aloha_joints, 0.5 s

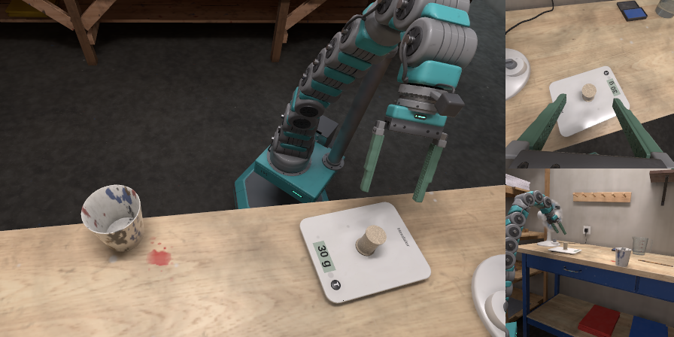R joints -25 5 -7 4 10 37 -166, 442 339 1033, 55 27 -79, 44 -90 0, 80. Torso joints 196. Camera 851 291 1476, -52 -29 -80, -59 80 9
[-0.431, 0.087, -0.120, 0.065, 0.175, 0.645, -2.899, 1.00, 0.196]

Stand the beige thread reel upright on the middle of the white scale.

done
